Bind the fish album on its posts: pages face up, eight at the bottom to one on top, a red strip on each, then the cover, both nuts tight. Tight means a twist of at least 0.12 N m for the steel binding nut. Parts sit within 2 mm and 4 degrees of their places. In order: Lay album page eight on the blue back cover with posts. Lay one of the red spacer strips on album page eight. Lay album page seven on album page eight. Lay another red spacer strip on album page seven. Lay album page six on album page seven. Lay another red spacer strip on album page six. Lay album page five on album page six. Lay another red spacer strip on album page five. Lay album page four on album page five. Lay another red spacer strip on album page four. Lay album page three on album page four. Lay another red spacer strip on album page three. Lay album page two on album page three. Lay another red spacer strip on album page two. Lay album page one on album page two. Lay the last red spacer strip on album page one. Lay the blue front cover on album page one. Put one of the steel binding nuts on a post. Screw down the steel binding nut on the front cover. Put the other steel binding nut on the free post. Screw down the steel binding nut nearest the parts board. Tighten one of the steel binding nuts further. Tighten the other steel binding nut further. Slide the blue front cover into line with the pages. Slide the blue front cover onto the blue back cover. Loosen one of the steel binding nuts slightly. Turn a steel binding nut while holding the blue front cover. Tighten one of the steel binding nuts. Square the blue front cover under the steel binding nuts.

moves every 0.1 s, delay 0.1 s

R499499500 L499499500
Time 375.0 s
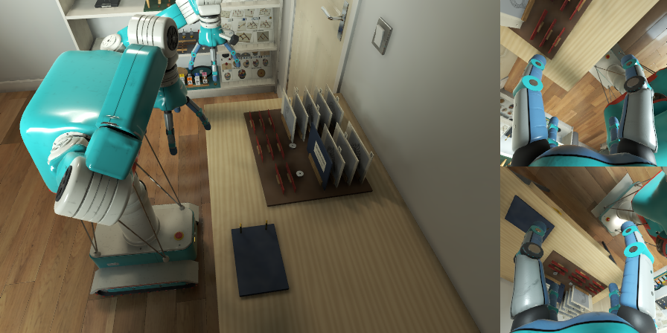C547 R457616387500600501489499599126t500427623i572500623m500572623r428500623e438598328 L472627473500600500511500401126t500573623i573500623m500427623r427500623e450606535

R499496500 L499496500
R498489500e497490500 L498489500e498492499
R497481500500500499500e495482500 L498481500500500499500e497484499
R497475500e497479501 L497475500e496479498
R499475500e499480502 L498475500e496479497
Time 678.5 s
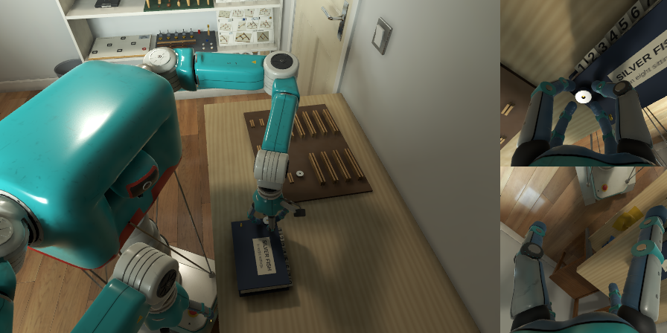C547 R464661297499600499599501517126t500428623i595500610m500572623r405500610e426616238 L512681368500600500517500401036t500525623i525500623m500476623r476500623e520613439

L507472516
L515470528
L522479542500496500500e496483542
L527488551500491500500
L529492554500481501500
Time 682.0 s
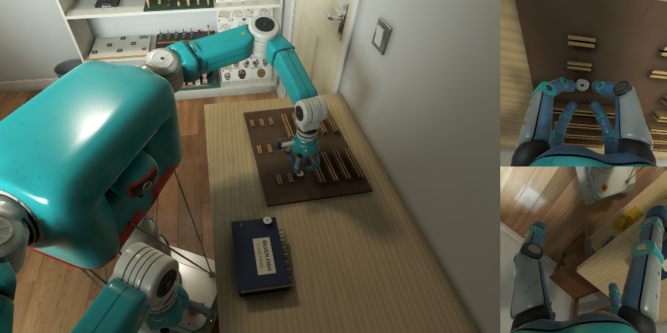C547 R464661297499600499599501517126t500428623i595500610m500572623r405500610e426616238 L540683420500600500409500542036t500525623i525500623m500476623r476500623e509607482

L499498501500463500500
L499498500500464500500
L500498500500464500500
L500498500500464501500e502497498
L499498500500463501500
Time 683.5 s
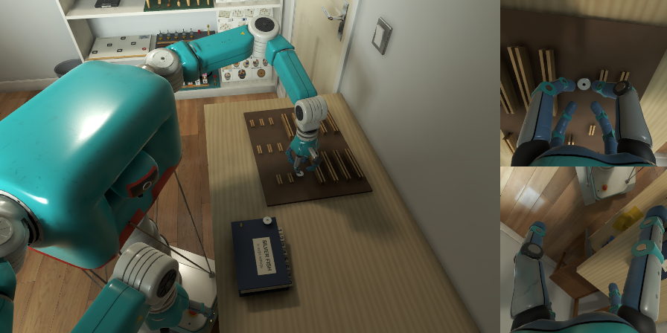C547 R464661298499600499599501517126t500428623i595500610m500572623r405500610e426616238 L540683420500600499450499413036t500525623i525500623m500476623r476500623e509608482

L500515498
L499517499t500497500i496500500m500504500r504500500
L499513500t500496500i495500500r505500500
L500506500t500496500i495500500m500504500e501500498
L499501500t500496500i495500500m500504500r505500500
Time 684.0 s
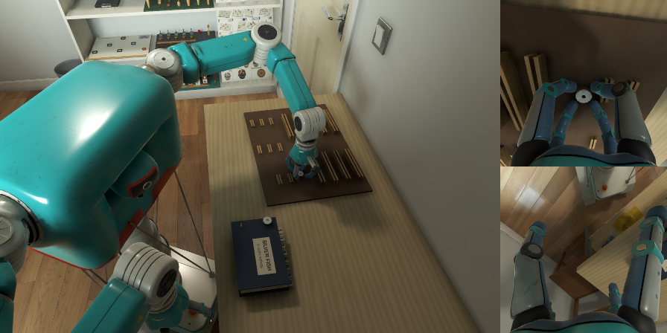C547 R464661298499600499599501517126t500428623i595500610m500572623r405500610e426616238 L540692419500600500450500413030t500522623i522500623m500479623r479500623e510612480

Lt500496500i495500500m500504500r505500500
Lt500496500i494500500m500504500r505500500
Lt500496500i497500500m500505500r503500500
Lt500499500i497500499m500501500r502500499
Lt500494497i489500495m500509496r511500495
L499493500t500489494i481500490m500517491r518500490
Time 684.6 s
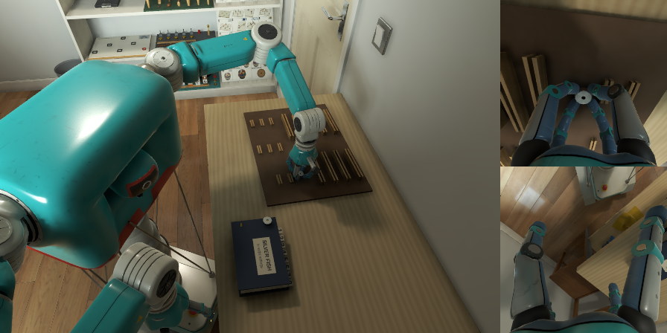C547 R464661297499600499599501517126t500428623i595500610m500572623r405500610e425616238 L540692419500600500450500413022t500518623i518500624m500482624r483500624e510611480

L499486500t500486492i477500486m500521487r522500487
L500477500i478500487m500520488
L499471499r521500488
L492466493i479500488m500519489
L483466484
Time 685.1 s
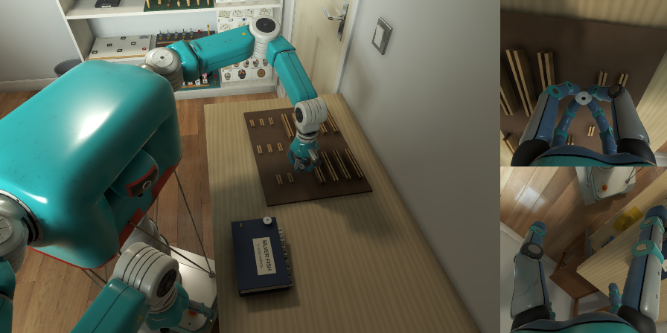C547 R464661298499600499599501517126t500428623i595500610m500572623r405500610e426616238 L540682419500600500450500413019t500516622i516500623m500484622r484500623e509607481

L472475472
L463486462500502500500
Re500499500 L458493456500509500500e514497469
L456496454500517500500
L456497455500524500500
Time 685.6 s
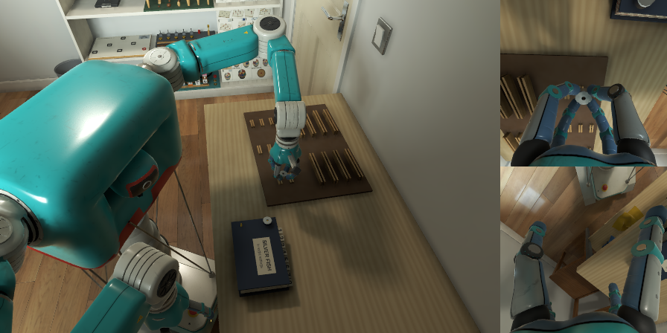C547 R464661298499600499599501517126t500428623i595500610m500572623r405500610e426615238 L522673399500600500442500418019t500516622i516500623m500484622r484500623e513603472

L457498456500526500500
L457501456500519500500
L459505458500510501500e506505447
L468507467500505501500
L479507479
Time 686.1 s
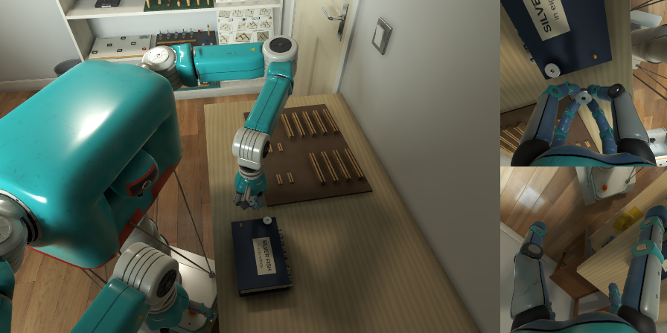C547 R464661297499600499599501517126t500428623i595500610m500572623r405500610e425615238 L499674375500600501418500442019t500516622i516500623m500484622r484500623e520606446

L489505490
hold
L499498500
hold
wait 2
L499500497
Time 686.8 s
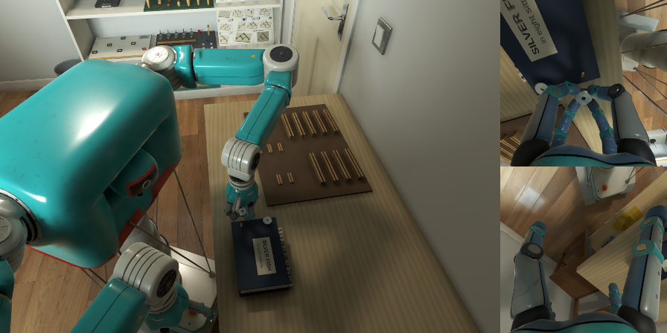C547 R464661297499600499599501517126t500428623i595500610m500572623r405500610e425615238 L495677371500600500418500443019t500516622i516500623m500484622r484500623e520608438

L498502492500500499500
L498504488
L498505487
L498506491
L498506496
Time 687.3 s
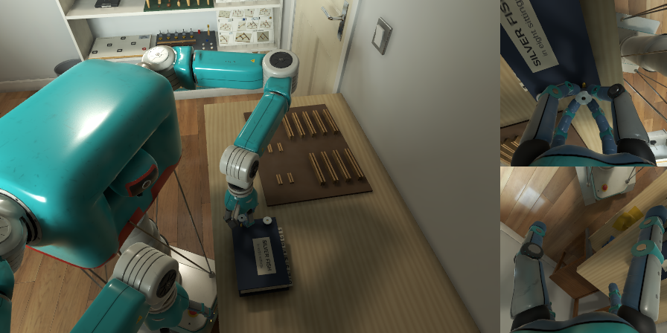C547 R464661297499600499599501517126t500428623i595500610m500572623r405500610e425615238 L494679367500600500418500443019t500516622i516500623m500484622r484500623e519609433

L499504499
L499502500499504500500
L500501500499525500500
L500499500500547500500
L500499500500557500500e500494499
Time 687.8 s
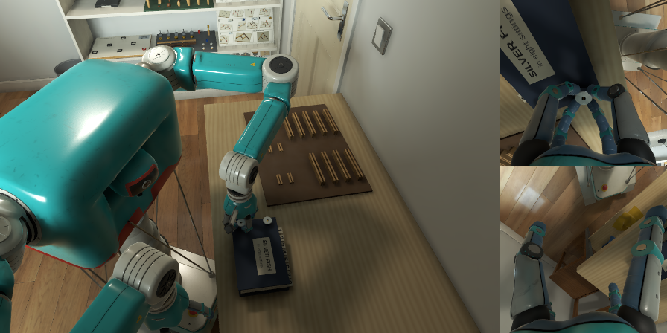C547 R464661298499600499599501517126t500428623i595500610m500572623r405500610e425615238 L494682365500600500410500457019t500516622i516500623m500484622r484500623e519611432

L500499500500559500500
L500499500500559499500
L500499500500559500500
L500499500500559500500e499496497
L500499500500559500500
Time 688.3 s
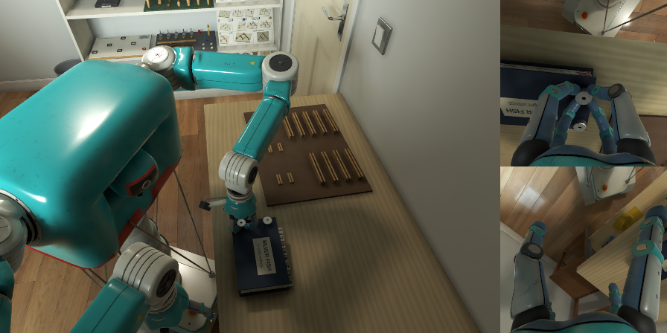C547 R464661298499600499599501517126t500428623i595500610m500572623r405500610e425615238 L494682365500600500421501561019t500516622i516500623m500484622r484500623e519610432

L500499500500559500500
L500499500500559500500
L500499500500559499500e499495497
L500499500500559499500
L500499500500559500500
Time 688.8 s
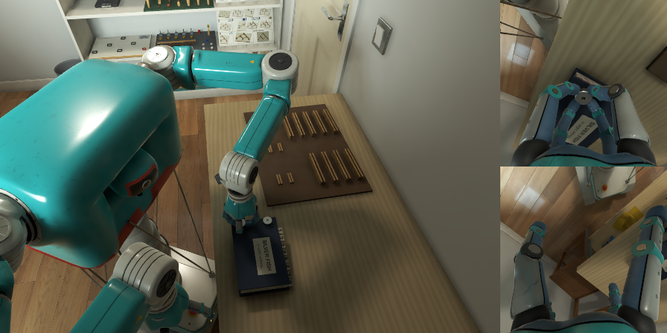C547 R464661298499600499599501517126t500428623i595500610m500572623r405500610e425615238 L494682365500600500521500598019t500516622i516500623m500484622r484500623e519608431

L500499501500559500500
L500499500500558500500e500498499
L500499500501559499500
L500499500500559499500
L500499500500559500500e500497500
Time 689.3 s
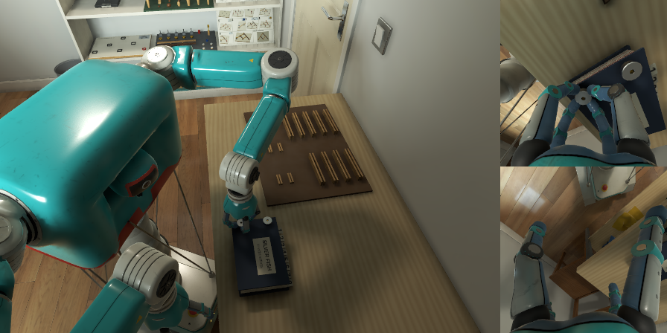C547 R464661298499600499599501517126t500428623i595500610m500572623r405500610e425615238 L494682365500600500597500524019t500516622i516500623m500484622r484500623e519607430

L500499501500559500500
L500499500500559500500e499495498
L500499500500559500500
L500500500500559500500
L500500500500558500500
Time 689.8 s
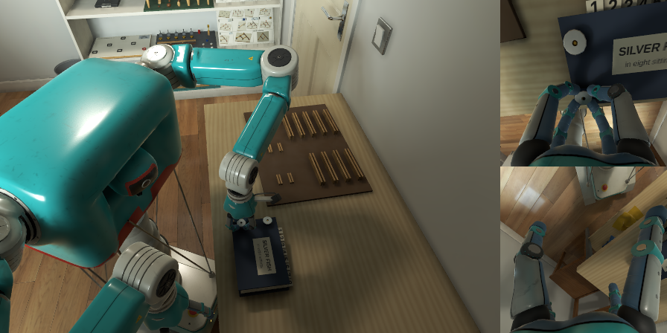C547 R464661297499600499599501517126t500428623i595500610m500572623r405500610e425614238 L494682365500600500563500423019t500516622i516500623m500484622r484500623e519605430

L500499500500555500500i479501488r520501489
L500499500500534500500
L500499500500512500500
hold
hold
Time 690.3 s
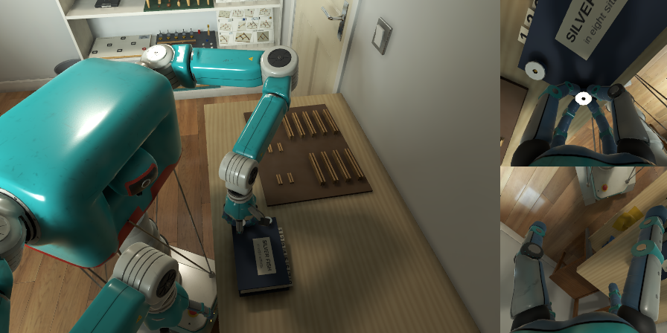C547 R464661298499600499599501517126t500428623i595500610m500572623r405500610e425615238 L494682365500600500493500400019t500516622i516500623m500484622r484500623e519605430

Lt500491495i484500491m499515492r516500492
L500499500500496500500t500497499i494500498m500505498r506500498
L500499500500475500500t500501500i501500500m500499500r499500500e500497500
L500500500500453500500t500502500i502500500m500498500r498500500
L500500500500443500500t500503500i503500500m500497500r497500500
